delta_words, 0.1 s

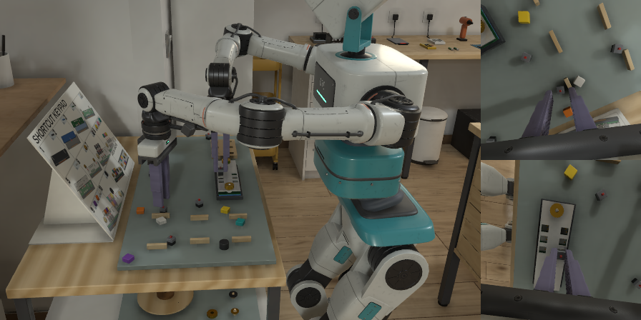R -48 586 1221, 0 100 0, -100 0 -9, 15. L -188 595 1057, 0 100 0, -23 0 -97, 31. Base. Camera 653, 0 42 91, 100 -1 0

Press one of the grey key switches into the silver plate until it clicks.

R left 1 down 1 close 6 L right 0 B500500500
